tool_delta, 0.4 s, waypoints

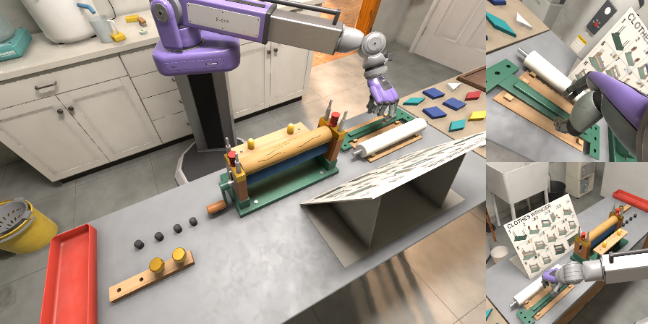R 440 515 627, 0 100 0, 42 0 -91, 48, tips 15 16 122, 24 78 123, 6 79 123, -9 31 78, -18 32 70. Base. Camera 586, -6 76 65, 100 7 0

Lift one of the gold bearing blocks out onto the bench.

R500499477500501500499t500501500i500500500m500500500r500500500l501500500 B500499500
